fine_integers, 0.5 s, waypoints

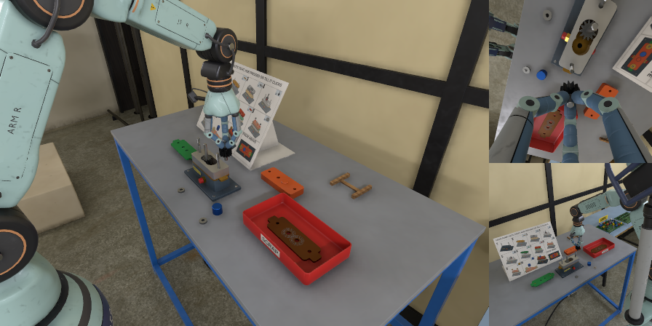R 474 190 172, 1 0 -100, 100 6 1, 4, tips 0 -11 146, 9 5 146, -8 5 146. Base. Camera 201 -495 568, 36 76 -53, 89 -45 -4
47406,19044,17229,21493,22843,111,434,0,-1076,14568,880,515,14624,-841,452,14608,0,0,0

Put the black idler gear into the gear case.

45531,25425,15690,24171,20020,162,0,0,123,13900,-616,-379,13628,735,-451,13538,9,-9,0
